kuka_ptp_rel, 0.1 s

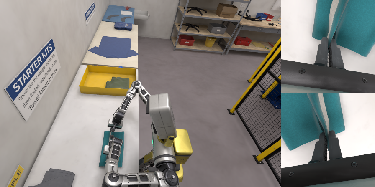R joints 107 60 -118 129 72 -69 -17, 394 -223 893, 28 -1 -96, 96 0 28, 6. L joints 106 11 -113 111 81 -69 11, 395 -3 893, 28 0 -96, -96 0 -28, 4. Torso joints 378. Base. Camera 295 496 2010, -9 -72 -68, -99 3 11

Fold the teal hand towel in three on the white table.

R: PTP_REL {A1 -1.14, A2 0.78, A3 -0.72, A4 1.79, A5 -3.13, A6 0.42, A7 1.99}
R: GRIP(7.3)
L: PTP_REL {A1 -0.60, A2 -0.57, A3 -0.84, A4 1.51, A5 -2.37, A6 0.07, A7 2.89}
L: GRIP(0.0)
